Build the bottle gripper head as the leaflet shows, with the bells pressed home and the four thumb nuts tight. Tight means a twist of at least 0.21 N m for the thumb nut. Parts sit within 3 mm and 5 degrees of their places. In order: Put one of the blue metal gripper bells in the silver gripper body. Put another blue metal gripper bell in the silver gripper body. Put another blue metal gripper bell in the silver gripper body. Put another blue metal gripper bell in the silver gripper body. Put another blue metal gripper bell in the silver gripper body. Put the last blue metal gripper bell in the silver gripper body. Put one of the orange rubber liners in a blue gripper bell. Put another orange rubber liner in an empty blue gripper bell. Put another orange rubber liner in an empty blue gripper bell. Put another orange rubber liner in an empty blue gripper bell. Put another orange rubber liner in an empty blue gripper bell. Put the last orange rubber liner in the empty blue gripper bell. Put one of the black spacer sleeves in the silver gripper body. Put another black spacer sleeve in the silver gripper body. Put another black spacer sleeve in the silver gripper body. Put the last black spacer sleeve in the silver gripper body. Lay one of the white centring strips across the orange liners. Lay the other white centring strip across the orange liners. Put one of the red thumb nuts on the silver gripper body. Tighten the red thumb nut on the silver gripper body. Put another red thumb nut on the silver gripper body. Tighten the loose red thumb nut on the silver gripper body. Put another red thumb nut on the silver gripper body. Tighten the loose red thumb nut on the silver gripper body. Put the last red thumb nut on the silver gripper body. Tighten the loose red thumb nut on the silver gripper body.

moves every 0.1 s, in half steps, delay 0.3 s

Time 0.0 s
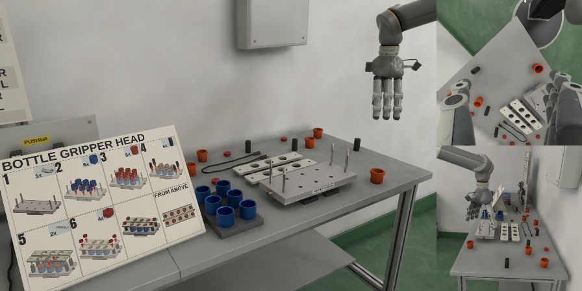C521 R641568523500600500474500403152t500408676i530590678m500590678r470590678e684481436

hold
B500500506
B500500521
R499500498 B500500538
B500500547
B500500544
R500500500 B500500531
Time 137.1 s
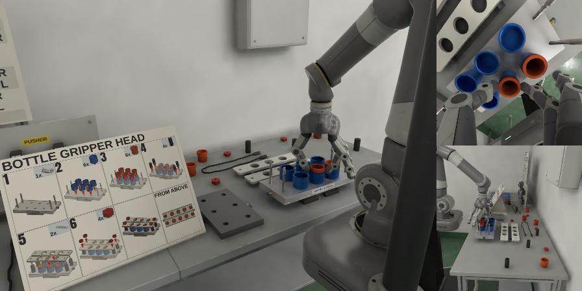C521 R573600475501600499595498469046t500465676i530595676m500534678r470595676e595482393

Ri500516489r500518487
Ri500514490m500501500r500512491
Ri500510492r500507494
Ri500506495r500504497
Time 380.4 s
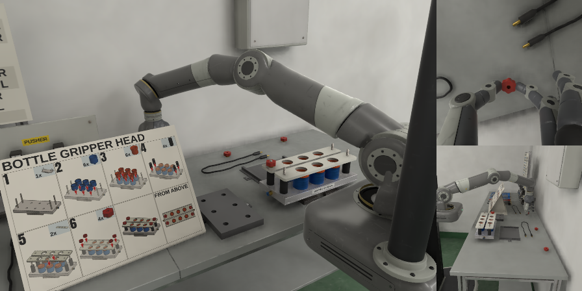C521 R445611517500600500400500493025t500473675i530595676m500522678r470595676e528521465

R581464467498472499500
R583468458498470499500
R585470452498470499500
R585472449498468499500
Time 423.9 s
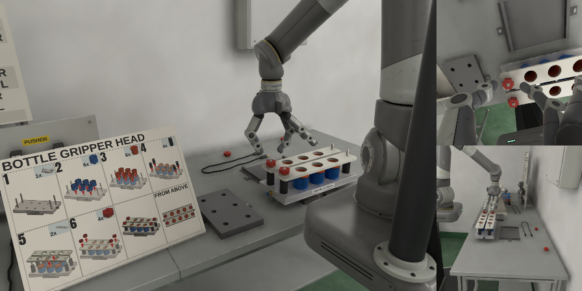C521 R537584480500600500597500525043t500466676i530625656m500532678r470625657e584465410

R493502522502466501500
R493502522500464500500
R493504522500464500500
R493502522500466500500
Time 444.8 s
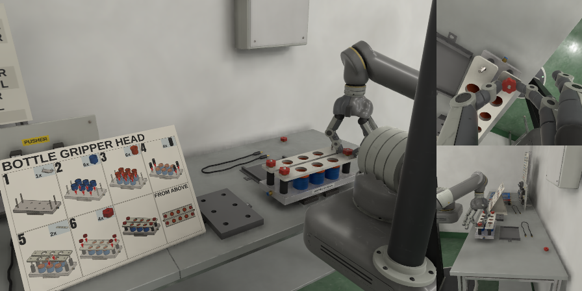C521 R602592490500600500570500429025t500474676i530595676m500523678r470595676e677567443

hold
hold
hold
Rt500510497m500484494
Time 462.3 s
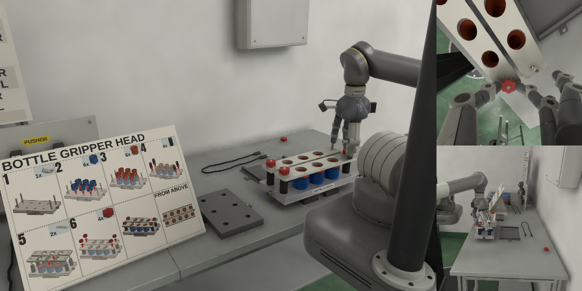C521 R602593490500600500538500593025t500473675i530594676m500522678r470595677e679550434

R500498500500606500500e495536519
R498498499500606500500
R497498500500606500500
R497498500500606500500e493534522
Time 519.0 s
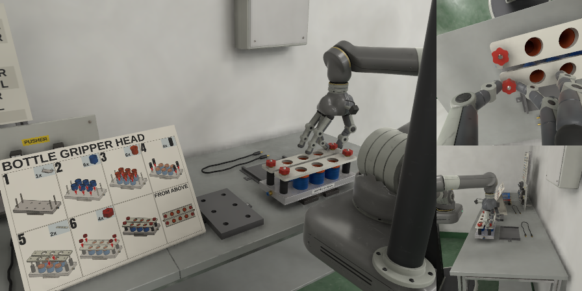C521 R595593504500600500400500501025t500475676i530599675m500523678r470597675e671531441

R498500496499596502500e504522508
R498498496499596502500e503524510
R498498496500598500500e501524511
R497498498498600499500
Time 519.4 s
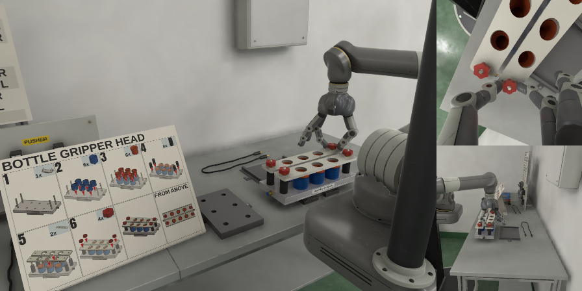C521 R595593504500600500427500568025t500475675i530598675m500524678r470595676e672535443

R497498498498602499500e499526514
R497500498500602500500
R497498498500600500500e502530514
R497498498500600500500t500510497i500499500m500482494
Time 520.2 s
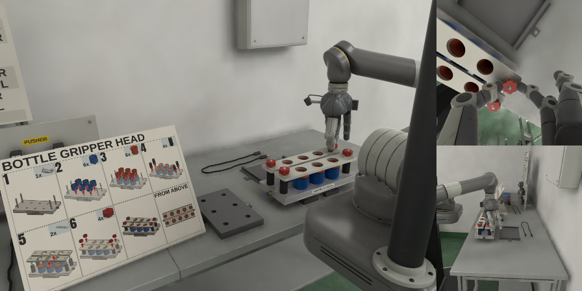C521 R594593504500600500565500576025t500476675i530597676m500524678r470595676e672547448

R498498499500606500500e495536516
R498498499500606500500
R498500499500606500500e492538517
R500500497498606499500
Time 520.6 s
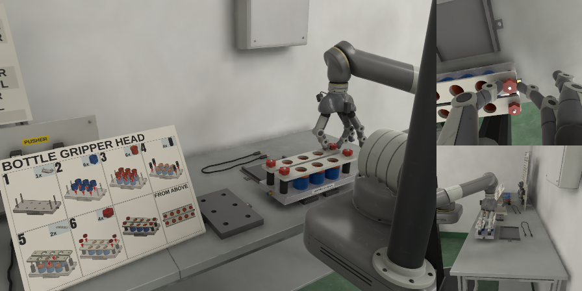C521 R594593504500600501600500505025t500475676i530595676m500524678r470595676e672555451

R500498497498598499500
R500498497500580500500
R500498497500554500500e501498498
R500498497500526500500
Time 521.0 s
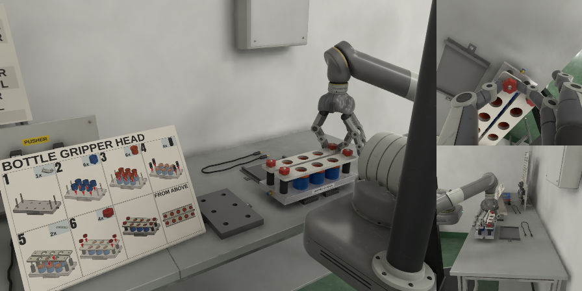C521 R594593504500600500572500431025t500475676i530595677m500524678r470595676e670562454

hold
hold
Rt500510497m500485495
Rt500504499m500493498
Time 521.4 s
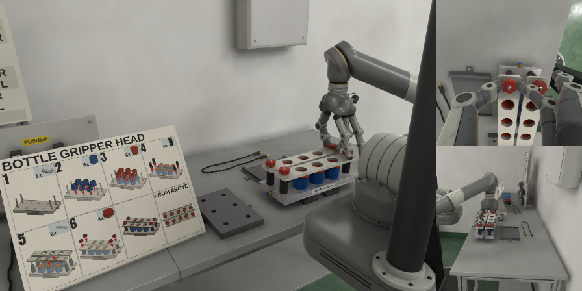C521 R594593504500600501545501411025t500475676i530595677m500523677r470595676e670562454

Rt500499500m500501500
Rt500498500m500502500
Rt500498500m500503500
Rt500497500m500504500
Rt500495499i500511494m500504500r500511494
Ri500517491r500517491
Ri500523486m500502500r500517490
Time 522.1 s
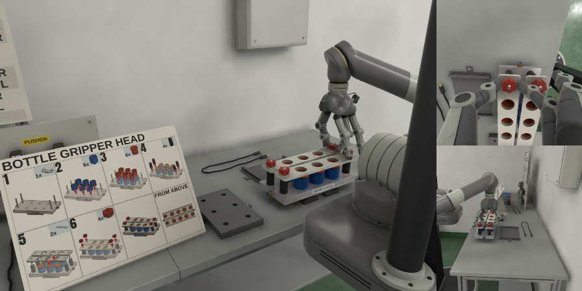C521 R594593504500600500545500411031t500472676i530595677m500526678r470595676e670562454

Rt500499500r500515490
Ri500510492r500513490
R500500500500484500500i500506495r500510492
R500498500500464500500i500505496r500506495
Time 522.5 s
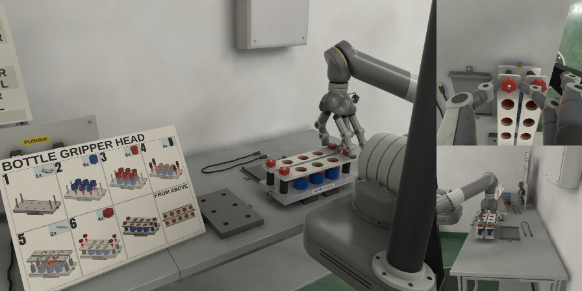C521 R594593504500600500545500411038t500467676i530615665m500529678r470612667e670562454

R500496500500438500500i500505496
R501498498500412500500r500502499e504470488
R500498500500400500500i500502498
R499498502500400500500e503468487
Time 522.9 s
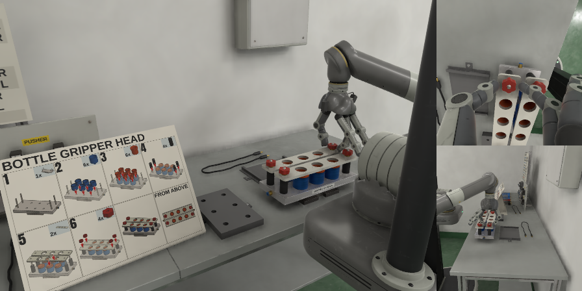C521 R594592504500600500562500421039t500467676i530622660m500529678r470623658e671558452

R500498500500400500500i500501499
R500498500500400500500e504470485
R501498498499400502500
R501502498499400502500e503472487
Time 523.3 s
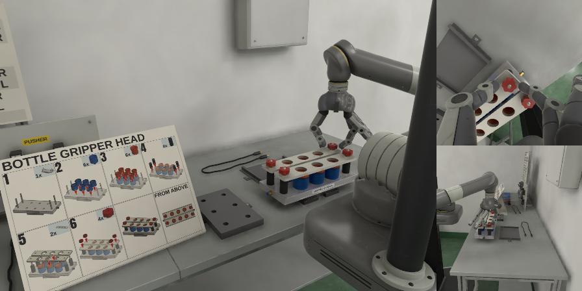C521 R594592504500600500599500485039t500467676i530624657m500530678r470625657e672551449

R502500501500398500500
R500498500500398500500e500474487
R500500500500400500500
R500500500500400500500e500478487
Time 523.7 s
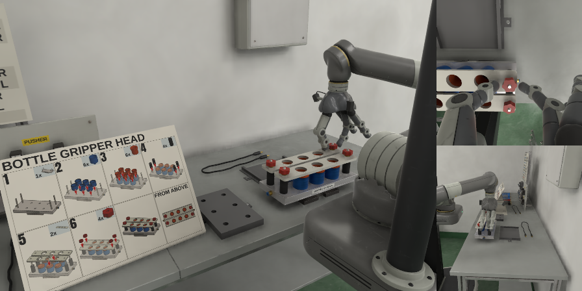C521 R595592504500600500581500559039t500467676i530624657m500530678r470625657e672543447

R501498498500402500500
R501498498499404502500e500480487
R500498500499404502500
R500500500500404500500e499482492
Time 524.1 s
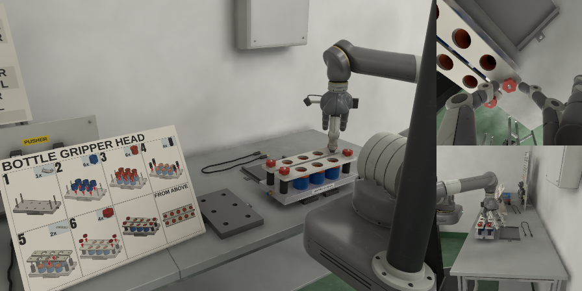C521 R595592504500600500516500599039t500467676i530625657m500530678r470625657e671538444

R500500500502404501500
R500502500500404500500e499486492
R500502500500404500500
R499502502500404500500e496486495
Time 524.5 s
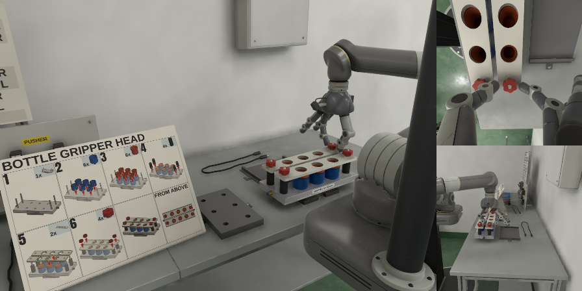C521 R595592504500600500445500583039t500467676i530625657m500530678r470625657e671533442

R499502502500412500500
R499502502500430500500
R500502500500452500500e500496497
R500500500500478500500
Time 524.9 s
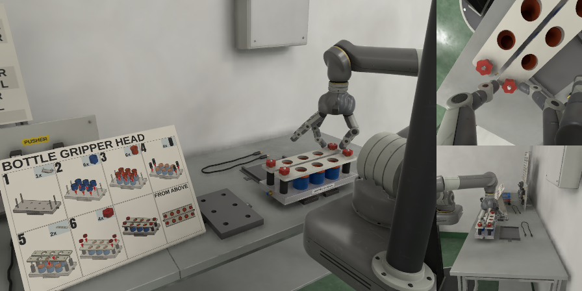C521 R595592504500600500403500525039t500467676i530625657m500530678r470625657e670530441

R500500500
hold
Rt500505500m500496500
hold
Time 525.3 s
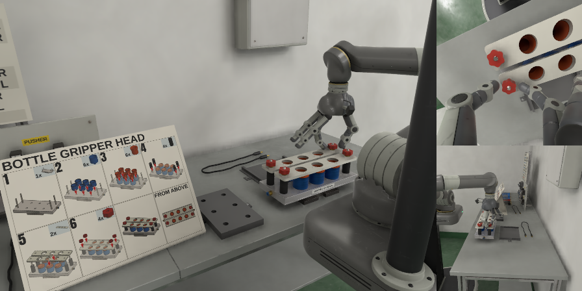C521 R595593504500600500400500495039t500467676i530625657m500530678r470625657e670529440

Rm500496500
Rt500505500m500496500
Rt500505500m500496500
Rt500499500m500496500
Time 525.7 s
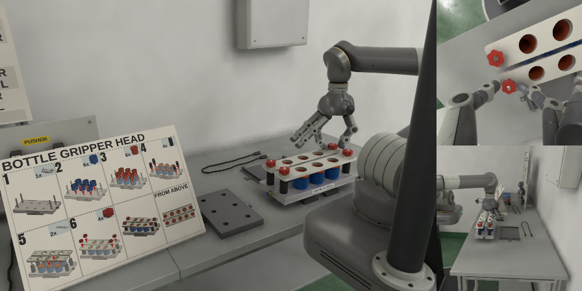C521 R595593504500600500400500496032t500471676i530625657m500527678r470625657e670529440

Rt500505499i500499501m500492498r500499501
Rt500513496i500494505m500481493r500495504
Rt500521492i500493506m500471487r500492506
Rt500521492i500492506m500471487r500493506
Rt500522492i500492506m500470487r500492506
Rt500521492i500492506r500492506
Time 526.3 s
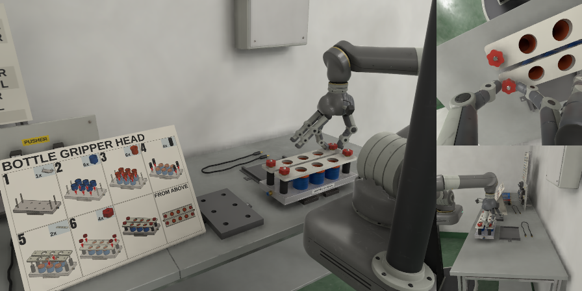C521 R594593504500600500400500496025t500474676i530621660m500523678r470621660e670529441

Ri500492505r500492506
R498498499500514500500i500492505r500492505
R498498499500536500500i500492505r500493505
R498498499500560500500i500492505r500496503e504510505
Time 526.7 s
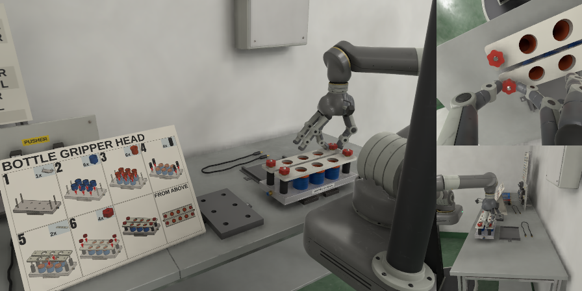C521 R595593504500600500400500496024t500475675i530612667m500523677r470612667e670529440

R498498499500578500500i500492504r500497502
R498498499500588500500r500502499e504516505
R498498499501590498500
R500498500500592500500i500496502r500502498e504518508
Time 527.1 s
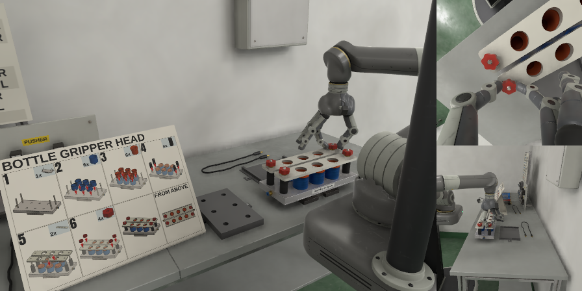C521 R594593504500600500404500530024t500475675i530602673m500522677r470605672e670531441

R500500500500592500500
R498500499500590500500r500499500e503520510
R498498499500590500500i500499500r500495503
R498498499500590500500r500493504e503520510
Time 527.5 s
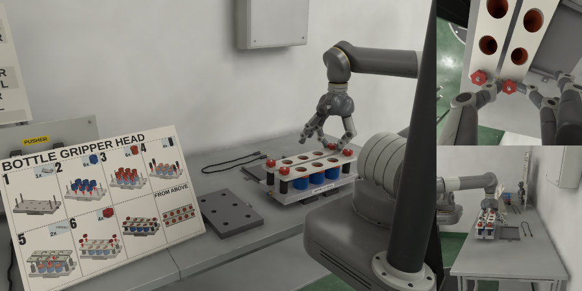C521 R594593504500600500446500584024t500475675i530596676m500523677r470606671e671535443

R500498500500590500500
R500498500499590502500e501522511
R499498502500590500500
R499498502500590500500e499524512
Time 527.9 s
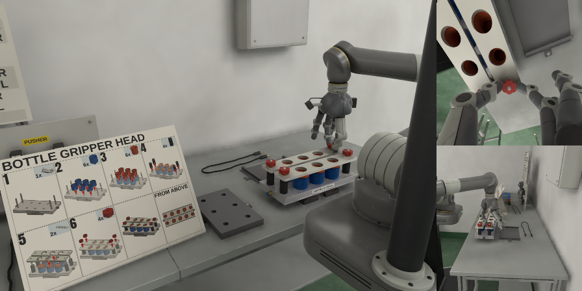C521 R594593504500600500512500599024t500475675i530594676m500523678r470601674e672539445

R498498499500590500500
R500498500500590500500e500526513
R500498500500592500500
R500498500499592502500e497528513
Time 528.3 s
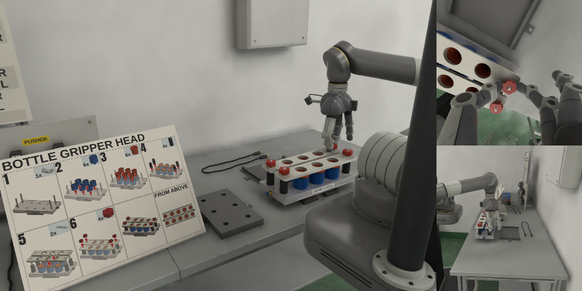C521 R594593504500600501573500568024t500475675i530594676m500523678r470599675e672545447

R500498500500588500500
R499498502500574500500
R498498499500556500500e497518510
R498498499500532500500
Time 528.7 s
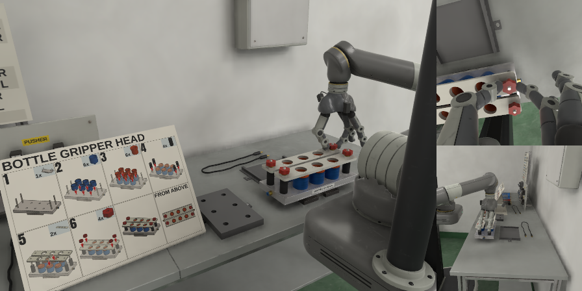C521 R595593504499600500600500505024t500476675i530594676m500523678r470599675e672551449

hold
R497498500500502500500
hold
Rm500468486r500499500
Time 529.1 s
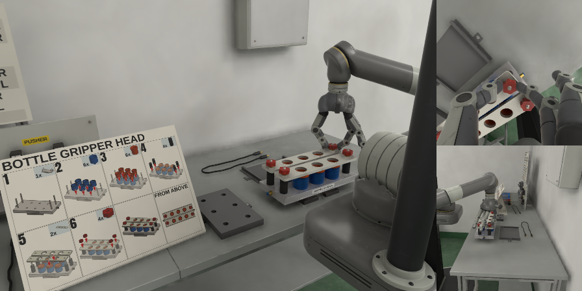C521 R595593504500600501596500471023t500476675i530594676m500523678r470599675e672553450

R498498499500512500500
R498498499500526500500r500498500
R500498500499532502500r500497501
R499498502499534502500
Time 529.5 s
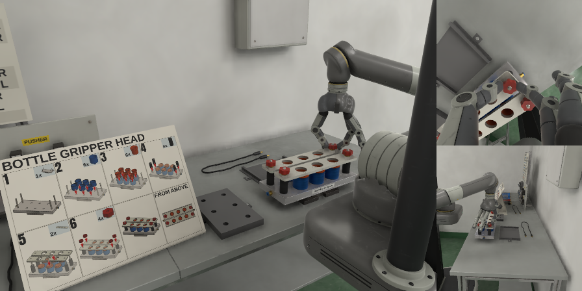C521 R594593504500600500594500467023t500476675i530594676m500523678r470598675e672553451

R499500502500534500500
R500500500500532500500e498516506
R500500500500522500500
hold
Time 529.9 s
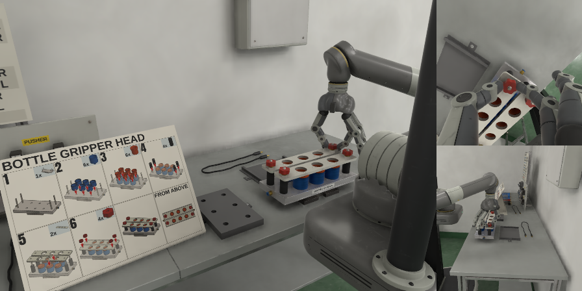C521 R595593504500600500582500442023t500476675i530594676m500523678r470595676e671555452

hold
hold
hold
R499500502
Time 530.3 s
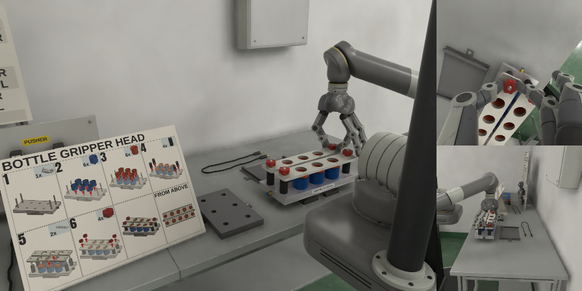C521 R595593504500600500578500438023t500476675i530594676m500523678r470595676e671557452

hold
R499502502
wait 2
R499500502500516500500
R500500500500528500500
R500500500502530501500
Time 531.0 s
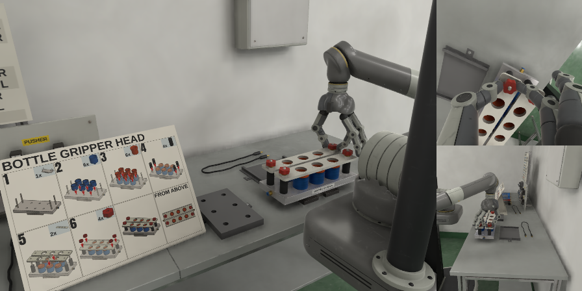C521 R595593505500600500577500436023t500476675i530594676m500523678r470595676e671557452

R499500502502530501500
R499500502500520500500
hold
hold
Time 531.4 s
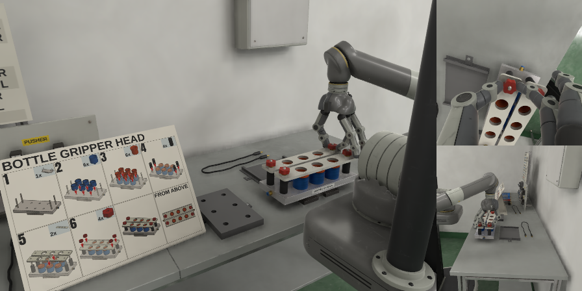C521 R595593505500600500564500423023t500476675i530594676m500523678r470595676e671559453

Rt500514495m500476491
Rt500505499m500491498
Rt500499500m500501500
Rt500498500m500502500
Rt500497500m500502500
Rt500496500m500503500
Rt500494500i500514493m500504500r500514492
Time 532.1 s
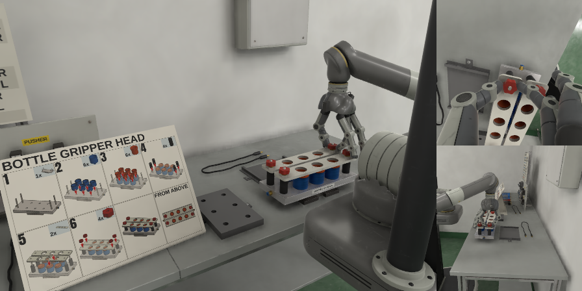C521 R595593505500600500561500421028t500475676i530594676m500526678r470595676e671559453

Ri500517491m500505500r500517491
Ri500517490r500517490
Ri500516489m500503500r500515490
Ri500513490m500502500r500512490
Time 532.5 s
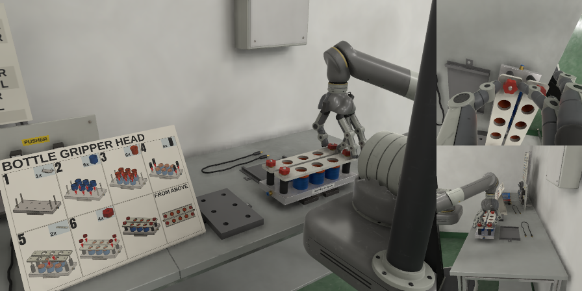C521 R594593505500600500561500421036t500470676i530605671m500529678r470606670e671559453

Ri500510492r500509493
R498496499
R498492499r500505496
R500488500m500499500
